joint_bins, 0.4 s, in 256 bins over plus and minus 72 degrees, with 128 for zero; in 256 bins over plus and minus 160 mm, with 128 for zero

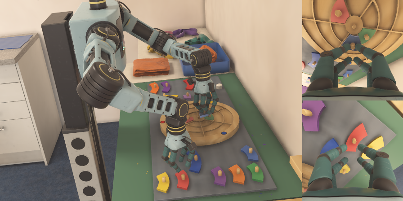R joints 63 91 -105 128 -119 58 14, 281 -350 68, 0 1 -100, -85 -52 0, 23, tips 19 -20 131, 19 19 131, -19 20 131, -19 -19 131. L joints 49 9 -71 86 -131 88 104, 432 -50 100, 5 -12 -99, 81 59 -3, 9, tips 19 13 131, 19 -12 131, -19 -9 131, -19 10 130. Torso joints 791. Base. Camera 218 -1324 812, -1 89 -45, 99 -4 -10

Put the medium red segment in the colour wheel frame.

127 128 128 127 128 127 128 52 128 128 128 128 128 128 128 128 128 128 128 128 128 126 128 126 127 128 131 0 128 127 128 128 130 128 128 129 128 128 127 128 128 128 128 128
